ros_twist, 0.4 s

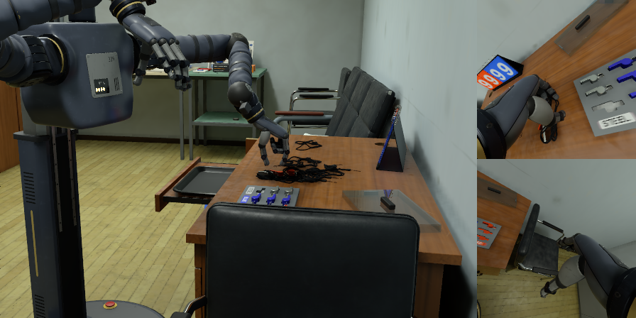R 471 -236 1116, 0 0 -100, 100 0 0, 96, tips 15 -12 123, 21 106 124, 4 106 125, -13 107 122, -28 104 102. L 496 287 838, 0 0 -100, -91 -42 0, 16, tips 15 -25 124, 15 -69 126, 7 -43 73, -10 -40 65, -21 -39 59. Base. Camera 1122 -1148 1234, -45 86 -24, 89 46 1

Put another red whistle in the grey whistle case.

right_twist: {linear: {x: 0.000, y: 0.000, z: 0.000}, angular: {x: 0.00, y: 0.00, z: 0.00}}
right_gripper: {position: 0.096}
right_thumb: {thumb_x: 0.000, thumb_y: 0.000, thumb_z: 0.000}
right_index: {index_x: 0.000, index_y: 0.000, index_z: 0.000}
right_middle: {middle_x: 0.000, middle_y: 0.000, middle_z: 0.000}
right_ring: {ring_x: 0.000, ring_y: 0.000, ring_z: 0.000}
right_little: {little_x: 0.000, little_y: 0.000, little_z: 0.000}
left_twist: {linear: {x: -0.032, y: 0.234, z: -0.001}, angular: {x: -0.02, y: -0.03, z: 0.75}}
left_gripper: {position: 0.016}
left_thumb: {thumb_x: 0.000, thumb_y: 0.000, thumb_z: 0.000}
left_index: {index_x: 0.000, index_y: 0.000, index_z: 0.000}
left_middle: {middle_x: 0.000, middle_y: 0.000, middle_z: 0.000}
left_ring: {ring_x: 0.000, ring_y: 0.000, ring_z: 0.000}
left_little: {little_x: 0.000, little_y: 0.000, little_z: 0.000}
cmd_vel: {linear: {x: 0.000, y: 0.000}, angular: {z: 0.000}}
